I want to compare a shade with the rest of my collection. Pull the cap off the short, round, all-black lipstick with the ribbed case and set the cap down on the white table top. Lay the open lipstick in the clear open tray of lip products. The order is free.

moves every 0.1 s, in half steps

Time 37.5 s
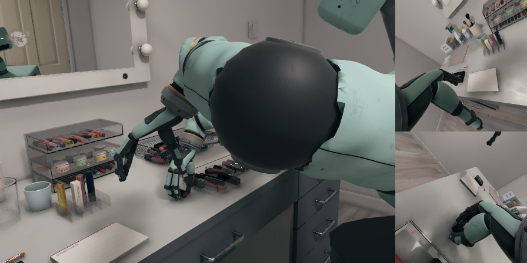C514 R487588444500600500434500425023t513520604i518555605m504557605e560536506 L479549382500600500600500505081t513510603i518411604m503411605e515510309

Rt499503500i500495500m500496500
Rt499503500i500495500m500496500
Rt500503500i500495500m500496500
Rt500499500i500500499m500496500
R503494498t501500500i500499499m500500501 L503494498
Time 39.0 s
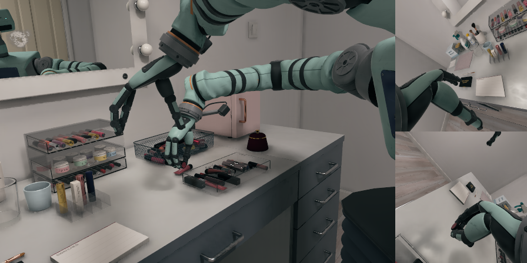C514 R487567444499600499434499425013t513525604i517550605m504551605e562521504 L480529382499600500600501505081t513510603i518411604m503411605e526482311

R500498500 L498500497
hold
L502500499500500500500
hold
hold
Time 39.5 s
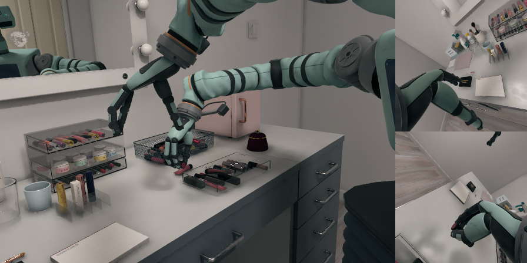C514 R487568444500600500434500425013t513525604i517550605m504551605e562520503 L479529382500600500600500505081t513510603i518411604m503411605e527480311

R504490495502498506500 L504488499500502500500t500495501i500505501m500506500
R503486490503496510500 L503486500500504500500t500489501i500511501m500511500
R502486489503494515500 L503484500500504500500i500512501m500512500
R501486487506494518500 L502482503500506500500t500488500i500512500m500512500
R501484484507494520500 L502480506501506502500t500488500i500511500m500512500
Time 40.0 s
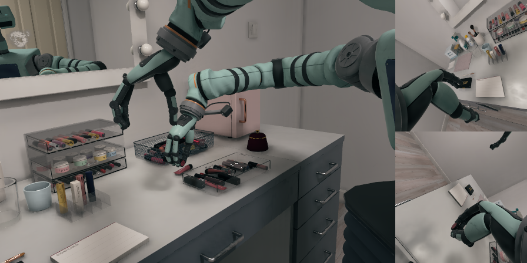C514 R487566442489599503437495423013t513525604i517550605m504551605e563520504 L479527383501600500600499501063t513499605i518424606m503423605e527480311

R500482483508492521500 L502480506501506502500t500488500i500511500m500512500
R499480481508490524500 L502480506500508500500t500494500i500503500m500502500
R500480480509490526500 L502480506500510500500t501483498i500510499m500505499
R500480480507490527500 L501478509500510500500t500497500i500502500m500503500
R499478478508490529500 L501478509500510500500t500492499i500508499m500505499
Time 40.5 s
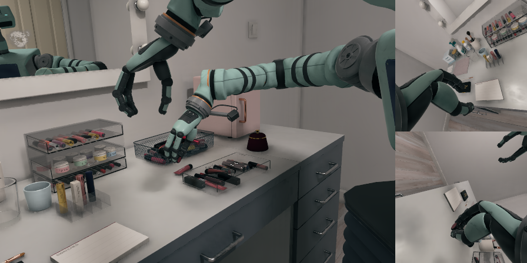C514 R485561437466594508446488417013t513525604i517550605m504551605e565521504 L479522385500600500600500494034t513482604i518437605m504434605e527479312

R499478478509490530500 L501480512501510502500t499505500i500498500m500501500
R501478477511490532500 L501482514501510502500
R500478476512488533500 L502482516500510500500t500504501
R500478476512488533500 L500482517500510500500
R498476477510488535500 L500484517500510500500
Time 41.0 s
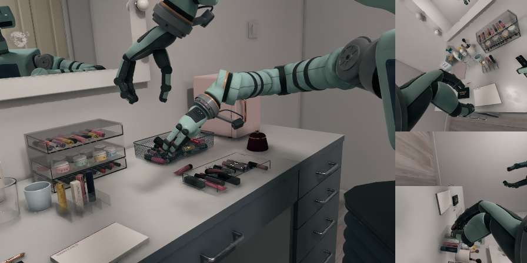C514 R483556432439578512460482410013t513525604i517550605m504551605e566526504 L479518390500600500599500484038t513486605i518435605m504435605e527479315

R498478477510488535500 L501488519501512502500
R498478477512488533500 L501488522501512502500
R498478477512488533500 L500490524500510500500
R498478477510488535500 L499492526500510500500
R498480477509488533500 L499492526501512502500
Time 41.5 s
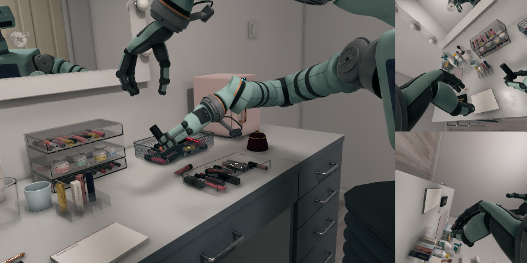C514 R481550426416554510476481405013t513525604i517550605m504551605e567535501 L478515397500600499596500474038t513486605i518435605m504435605e527480320

R498480477511488532500 L500494524501512502500
R496480478511490532500 L501496526501510502500
R498480480511490532500 L500498527500510500500
R499480481509490530500 L500500527500510500500
R497482482508490529500t503532484i499475487m500489495 L500500527501508502500
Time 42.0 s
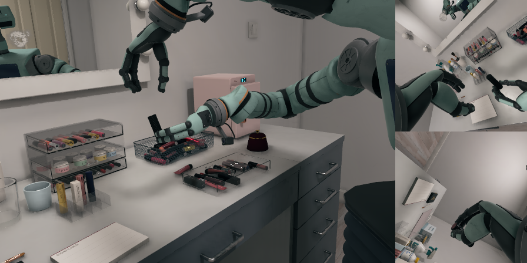C514 R480544420404526505491486401013t513525604i517550605m504551605e567543498 L477515405500600499593499464038t513486605i518435605m504435605e526482327

R497484482508490529500 L499500526501508502500
R497484482509490526500 L500502524501508502500
R498484484508492521500 L501504522503508500500
R498486484507494520500 L500502520502506499500
R498488487506494518500 L501502519500506500500
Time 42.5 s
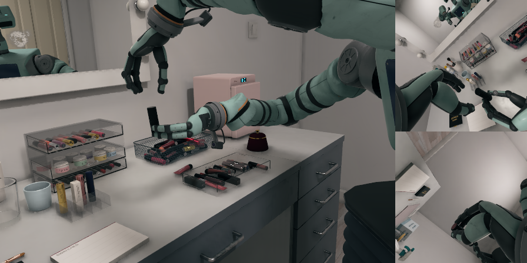C514 R478540416400503498502493400013t512525604i518549605m504551605e567548496 L476517412501600500590499457038t513486605i518435605m504435605e527485333

R499490491504494516500 L502500516500506503500
R500490493504496512500 L501500512501504502500
R501492494503498508500 L502498506
hold
hold
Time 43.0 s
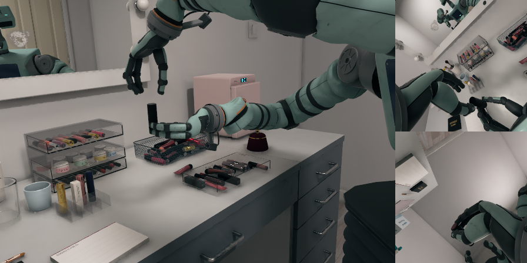C514 R478538414400494495505496400013t512525604i518549605m504551605e567550494 L476518415500600500589500455038t513486605i518435605m504435605e527486336

hold
hold
L505496496
L506494495
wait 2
L503502498
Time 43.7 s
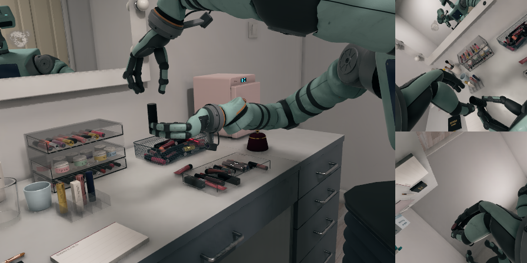C514 R478538414400494495505496400013t512525604i518549605m504551605e567550494 L476517415500600500589500455038t513486605i518435605m504435605e527486336

L503508498
Rt506533484i498476488 L503514498503500500500
L503518498
L503522498503500500500
L503522498503500500500
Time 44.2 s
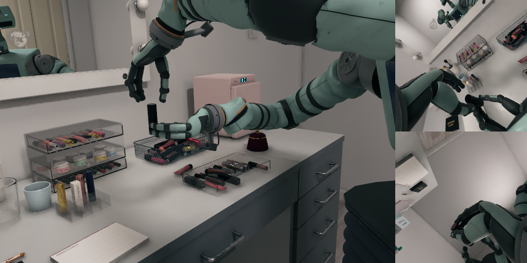C514 R478538414400494495505496400013t512525604i519549605m504551605e567550494 L477522415500600502589501455038t513486605i518435605m504435605e526488334

L503520498504500502500
L504518499
L503514498503500500500
L503512498
hold
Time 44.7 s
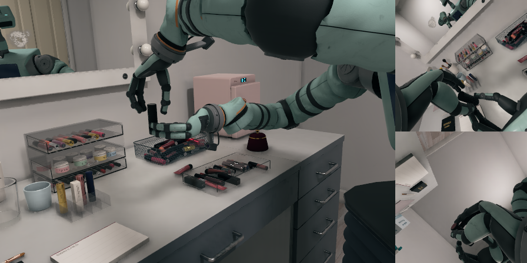C514 R478538414400494495505496400013t512525604i519549605m504551605e567550494 L477528415499600504589503455038t513486605i518435605m504435605e525492332

hold
hold
Lt500493499i500505500m500504500
Rm500490496
Lm500504500
Lt500496500i500505500m500504500
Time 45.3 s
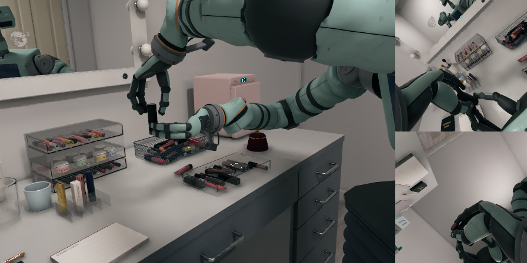C514 R478538414400494495505496400013t512525604i519549605m503551605e567550494 L477528415499600504589503455029t513480604i518440605m504438605e525492332

Li500504500m500504500
Lt500498500i500504500m500504500
Lt500497500i500505500m500504500
Lt500497500m500504500
Lt500497500i500505500m500504500
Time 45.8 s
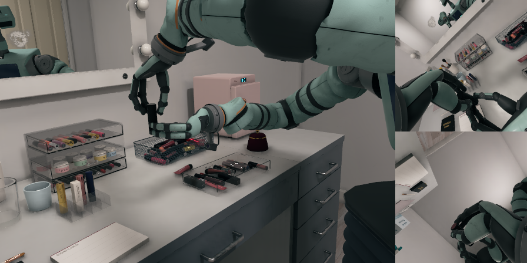C514 R478538414400494495505496400013t512525604i519549605m503551605e567550494 L477528415499600504589503455019t513476604i518446605m504444605e525492332

Lt500497500i500505500m500504500
Lt500497500i500505500m500504500
Lt500501500i500501500m500504500
Lt500497499i500503499m500501500
Lt501489497i500507497m500502499
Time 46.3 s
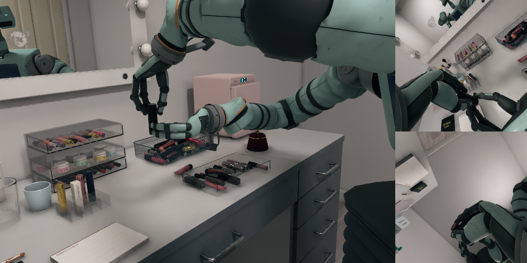C514 R478538414400494495505496400013t512525604i519549605m503551605e567550494 L477528415499600504589503455015t513476604i518449606m504448605e525492332

Lt501482494i499511496m500504498
Lt501486496i499509497m500503498
Rt506533484i497475487 Lm500504498
Lm500505498
Lt500488496
Li500509497
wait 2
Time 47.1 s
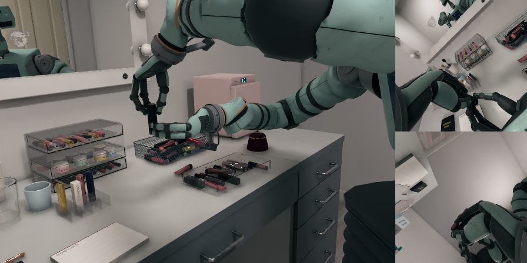C514 R478538414400494495505496400013t512525604i519549605m503552606e567550494 L477528415499600504589503455011t514473604i518451605m503448605e525492332

L503496498
L503494498
L503492498
L503490498
L502488496t500487496
L502488496t501485495i499509496m501506497
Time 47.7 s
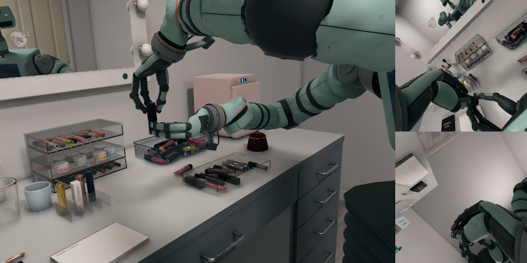C514 R478538414400494495505496400013t512525604i519549605m503552606e567550494 L477527415499600504589503455009t513472604i518453605m503448605e525491332

L503490498t501485495m501507497
L503492498t501484495i499509497m501508497
L503492498
hold
L503494498
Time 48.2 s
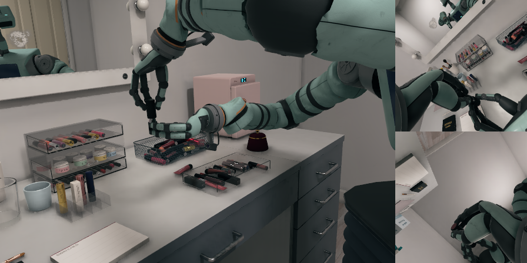C514 R478538414400494495505496400013t512525604i519549605m503552606e567550494 L477525415499600504589503455008t513472604i519454605m503447605e525490332

hold
Lt501484494i498509496m501509496
Lt501482493i498510496m501511496
Lt501483494m500509497
Rt507533484i498475486 L503494498t501486495i499508497m500508497
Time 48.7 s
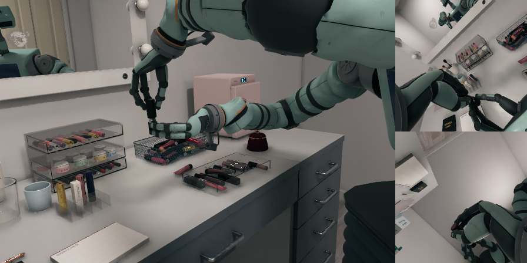C514 R478538414400494495505496400013t512525604i519549605m503552606e567550494 L477525415499600504589503455008t513472604i518454605m503447606e525490332

L502492496t501487496i499506498
L502490496t501489496i499505498
L502490496t500490497
L502488496
L501488494t500490497i500505498
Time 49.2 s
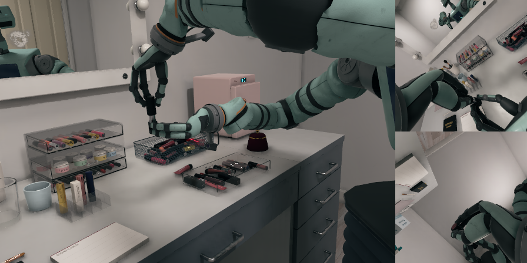C514 R478538414400494495505496400013t512525604i517549605m503552606e567550494 L477523415499600505589503455009t513472604i517453605m503448606e525490332

L501490494t500490497
L502492496i500504499
Lt500491497
hold
hold
L502492496
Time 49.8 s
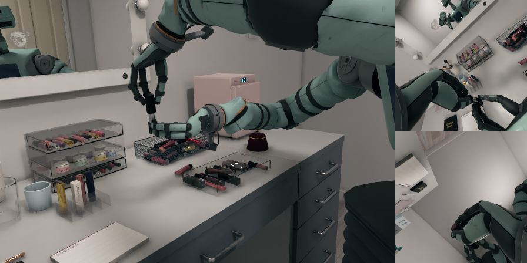C514 R478538414400494495505496400013t512525604i517549605m503552606e567550494 L477523414499600504589503455010t513473604i518453605m503448606e525489332

L502490496
L502486496
L503484498
L503482498
L503482498
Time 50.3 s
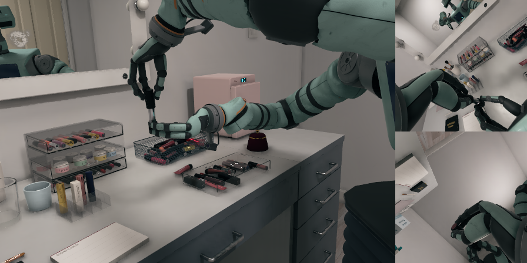C514 R478538414400494495505496400013t512525604i517549605m503551606e567550494 L476520414499600504589503455009t513473604i518453605m503448605e526488333

L504482495
L504480495
L502480496
L503484498
Ri499474486m500493497 L503488498
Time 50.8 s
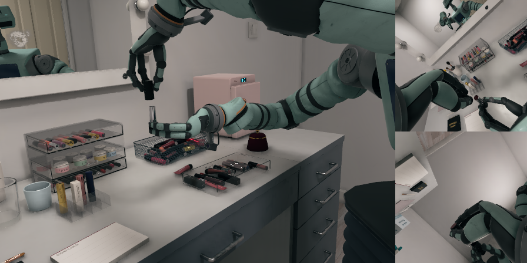C514 R478538414400494495505496400012t515525604i517549605m503550605e567550494 L476516414499600504589503455009t513473604i518453605m503448605e526486333

L502488496
hold
hold
hold
R507498507499498496500
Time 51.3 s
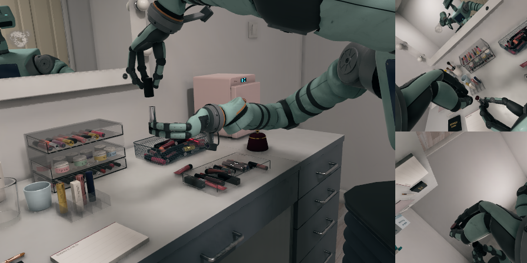C514 R478538414400495495506496400012t515525604i518549605m503550605e567550494 L476515414499600504589503455009t513473604i518453605m503448605e527485333

R513498515501496492500t503533484
R518498522503496490500
R522500524503496488500 L503498498
R523502525504494485500 L503504498
R524502530504494485500 L502510499
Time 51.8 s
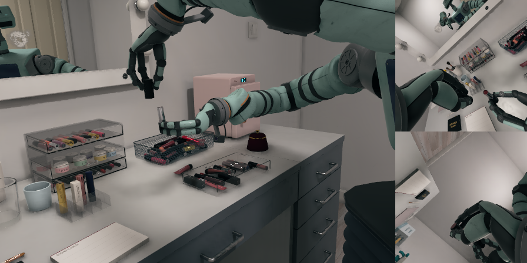C514 R483540421401506490510498401012t514525604i518549605m503550605e571538502 L476516414499600504589503455009t513473604i518453605m503448605e526486333

R526504533504494485500 L502514499
R527506535504494482500t502533484 L503516500
R530506538503494480500 L503518500
R531506539505492479500 L503522500
R531506539506492478500 L502526499498500501500
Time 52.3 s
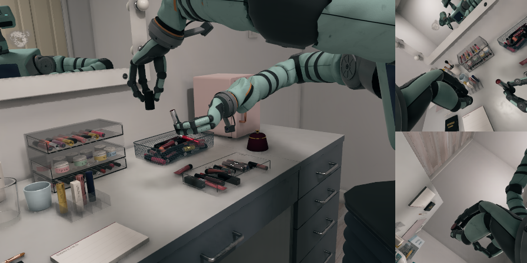C514 R491543431404525484516499401013t513525604i518549605m503551606e580517509 L476522414499600504589503455009t513473604i518453605m503448605e526489333

R532508541505492476500 L502528499
R532510544505492476500m501491496 L503530500
R532510541505492476500 L503532500
R531508537505492479500 L500530500e497512507
R529506531503492480500 L501526502
